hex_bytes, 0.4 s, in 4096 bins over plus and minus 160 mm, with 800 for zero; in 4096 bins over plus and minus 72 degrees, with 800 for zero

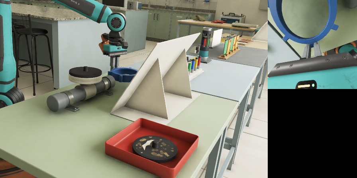R -70 336 1240, -1 100 0, -70 0 -72, 11. Camera 386, 2 33 94, 100 -7 0

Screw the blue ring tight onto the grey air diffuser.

8038007FF80580C800FFF
